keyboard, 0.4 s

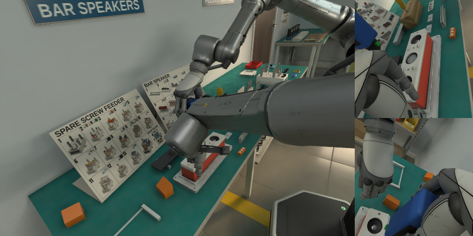R 14 318 582, 1 100 -2, -79 -1 -61, 36, tips 14 24 134, 26 75 135, 7 77 135, -11 47 60. L 22 442 444, 0 100 1, -14 1 -99, 7, tips 16 -34 135, 17 -67 135, 7 -47 80, -11 -43 71. Base. Camera 565, -5 49 87, 99 11 0

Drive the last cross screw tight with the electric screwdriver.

R> f2 x15
